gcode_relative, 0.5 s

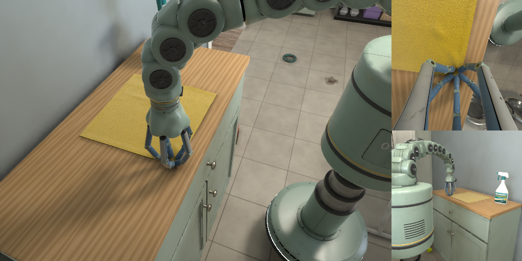R 346 -523 921, 0 -1 -100, 71 70 -1, 10, tips 0 -17 191, 13 -4 191, 5 7 193, -4 6 192, -13 -4 191. Camera 703 -298 1484, -62 -27 -74, -38 93 -3

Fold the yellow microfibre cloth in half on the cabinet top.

G91 G1 X0.0 Y0.0 Z0.0 A0.0 B0.0 C0.0 S0.0
M100 (index) 3.7 -1.2 -0.1
M100 (middle) -0.8 -2.4 -0.1
M100 (ring) 2.2 -2.1 -0.2
M100 (little) 1.7 0.6 -0.5
